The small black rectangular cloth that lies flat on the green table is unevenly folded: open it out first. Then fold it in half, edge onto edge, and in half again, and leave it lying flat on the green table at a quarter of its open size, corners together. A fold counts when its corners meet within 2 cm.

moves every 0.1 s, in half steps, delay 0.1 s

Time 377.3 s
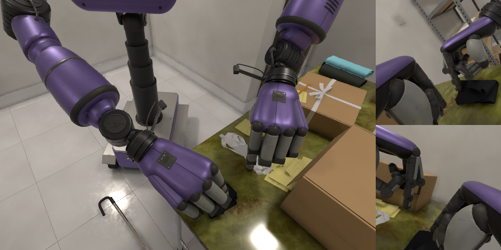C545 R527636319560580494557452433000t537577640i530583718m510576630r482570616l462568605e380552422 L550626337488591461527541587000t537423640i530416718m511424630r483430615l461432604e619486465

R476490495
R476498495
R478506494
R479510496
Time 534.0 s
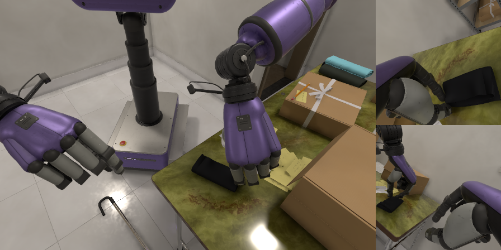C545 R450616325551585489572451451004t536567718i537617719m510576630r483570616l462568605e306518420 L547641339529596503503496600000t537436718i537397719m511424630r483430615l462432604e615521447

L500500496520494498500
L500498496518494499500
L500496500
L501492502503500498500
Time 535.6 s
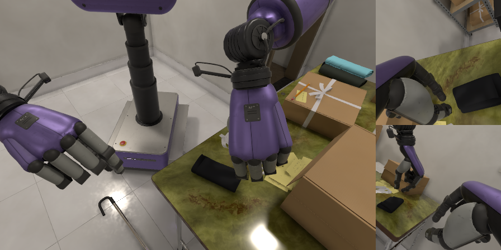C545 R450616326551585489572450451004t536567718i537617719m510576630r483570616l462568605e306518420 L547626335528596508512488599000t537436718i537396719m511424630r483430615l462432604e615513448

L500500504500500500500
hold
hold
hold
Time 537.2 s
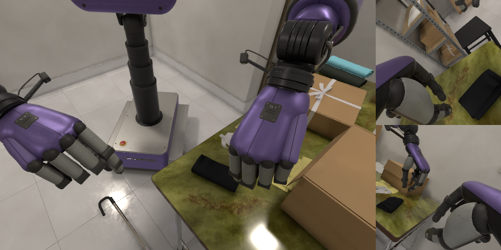C545 R450616326551585489572450451004t536567718i537617719m510576630r483570616l462568605e306518420 L545621325515599493565496576000t537436718i537396719m511424630r483430615l462432604e622517456

L507502480502532511500
L509504481503532510500
L509506481503532510500e459534443
L510510482503532510500
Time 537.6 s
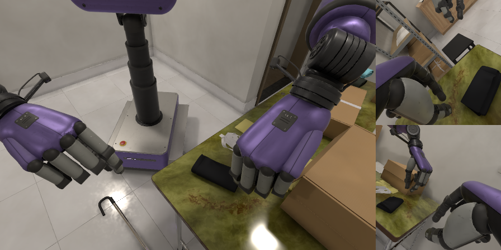C545 R450616326551585489572450451004t536567718i537617719m510576630r483570616l462568605e305518420 L546622321506599492583500556000t537436718i537396719m511424630r483430615l462432604e620523452

L509510481505530509500
L509510481507530508500
L508510482507530508500
L507510484506528506500
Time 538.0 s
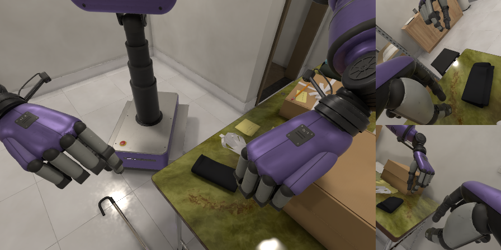C545 R450616326551585489572450451004t536567718i537617719m510576630r483570616l462568605e305518420 L548624316496600494594505534000t537436718i537396719m511424630r483430615l462432604e613530443

L506510490504520502500
L502506496503512501500
L500502500
hold
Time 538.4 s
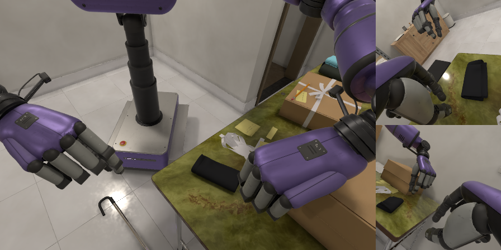C545 R450616326551585489572450451004t536567718i537617719m510576630r483570616l462568605e305518420 L549626314490599498598510517000t537436718i537396719m511424630r483430615l462432604e604536433

L499496503500500496500
hold
hold
L498482504500498500500t490508499i494498500l501499500e470500473
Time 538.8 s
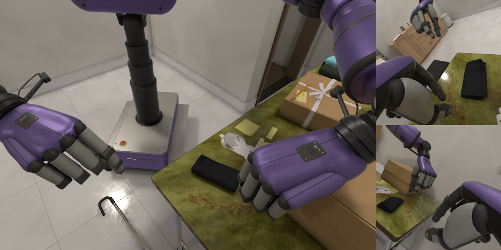C545 R450616326551585489572451451004t536567718i537617719m510576630r483570616l462568605e306518420 L549626313491600498598509516000t537436718i537396719m511424630r483430615l462432604e603535432

L493460504500496500500t490517499i491489500e477486481
L489434504500494500500t492524500i491480500e482478485
L487418505500494500500t497519500i495481500e484476489
L483414507500492500500e487472489
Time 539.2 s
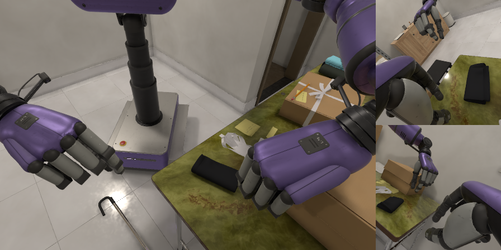C545 R450616326551585489572451451004t536567718i537617719m510576630r483570616l462568605e306517420 L548619314492600498598509519020t527451717i529386719m511424630r483430615l463431604e605531434

L481416507500490500500i499496500
L476414507501490502500
L474416506501490502500
L476422507501490502500e484476484
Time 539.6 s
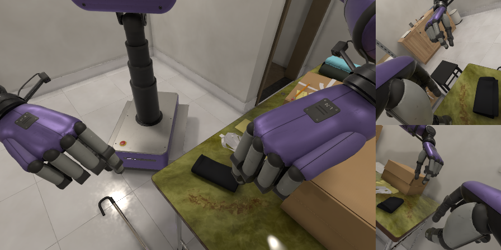C545 R450616326551585490572451451004t536567718i537617719m510576630r483570616l462568605e306517420 L543601314492600497596508526036t526462717i527374719m511424630r483430615l463431604e608523438

L479430508501492502500e479478480
Re524508493 L484448505499494503500e478486478
L489466502
L498490504
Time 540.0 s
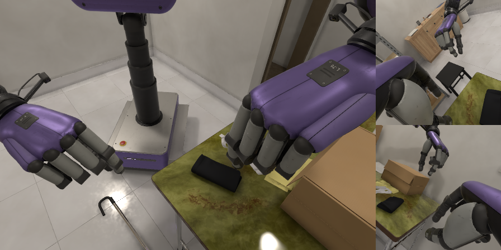C545 R450616326552585489572450451004t536567718i537617719m510576630r483570616l462568605e306517420 L539586315492600497594508533036t526462717i527374719m511424630r483430615l463431604e610516441

L499496503
hold
L500496504500500500500
hold
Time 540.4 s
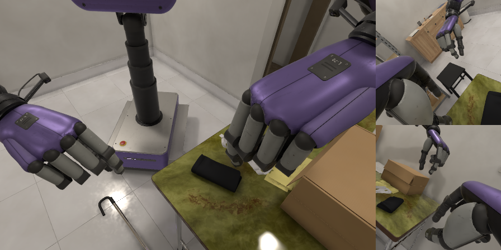C545 R450616326551585489572451451004t536567718i537617719m510576630r483570616l462568605e306517420 L538585315492600497594509533036t526462717i527374719m511424630r483430615l463431604e610516441

hold
hold
hold
hold
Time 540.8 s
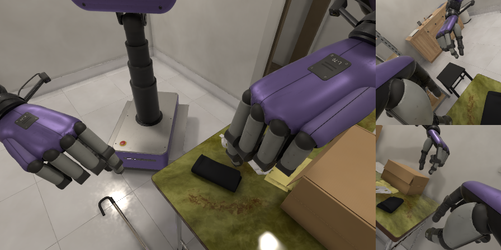C545 R450616326551585489572451451004t536567718i537617719m510576630r483570616l462568605e306517420 L538585315492600497594509533036t526462717i527374719m511424630r483430615l463431604e610516441

hold
hold
hold
hold
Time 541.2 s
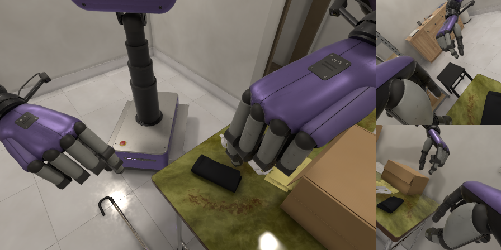C545 R450616326551585489572451451004t536567718i537617719m510576630r483570616l462568605e306517420 L538585315492600497594509533036t526462717i527374719m511424630r483430615l463431604e610516441

hold
hold
hold
hold
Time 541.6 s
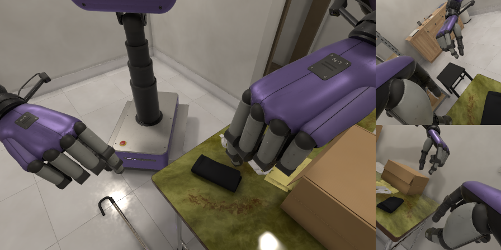C545 R450616326551585489572451451004t536567718i537617719m510576630r483570616l462568605e306517420 L538585315492600497594509533036t526462717i527374719m511424630r483430615l463431604e610516441

done
